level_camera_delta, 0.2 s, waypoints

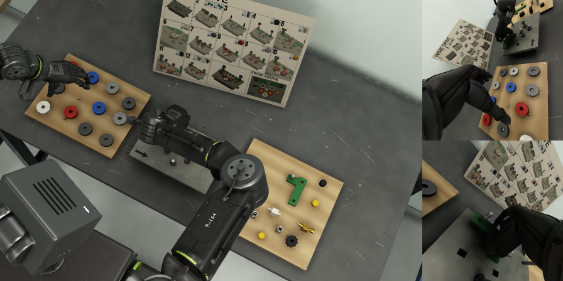R -2 1345 560, 5 100 -4, 48 1 87, 11, tips 14 24 90, 14 56 91, 5 38 53, -9 36 47, -18 35 42. L -283 1252 614, 0 100 0, -95 0 -30, 81, tips 13 10 103, 18 -89 104, 3 -90 105, -11 -90 102, -24 -88 86. Base. Camera 1396, 7 93 36, 100 -8 0

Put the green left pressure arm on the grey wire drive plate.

R500506500502499503489t501511496i502490495m500500500r500500500l501499501 L500500500500500500500t500500500i500500500m500500500l500500500 B500500500
